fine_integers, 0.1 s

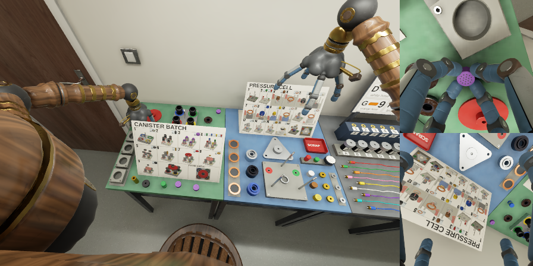R 751 -214 1236, 0 0 -100, 0 100 0, 195, tips 0 -110 179, 109 0 179, 0 109 179, -109 0 179. L 605 537 871, 0 0 -100, -47 88 0, 24, tips 0 22 179, 23 0 179, 1 -22 179, -21 0 179. Base. Camera 107 24 1720, 54 18 -82, 31 -95 0
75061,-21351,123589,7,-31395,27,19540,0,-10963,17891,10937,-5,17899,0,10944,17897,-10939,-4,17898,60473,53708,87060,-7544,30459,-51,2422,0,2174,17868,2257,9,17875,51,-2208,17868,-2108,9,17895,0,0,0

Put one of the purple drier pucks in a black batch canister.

75055,-21352,123589,6,-31390,19,19540,0,-10955,17894,10935,-12,17901,0,10935,17901,-10935,-12,17901,60550,53664,87659,-7544,30456,-50,931,0,1412,17486,1104,-28,17297,11,-1007,17241,-844,3,17262,-9,9,3
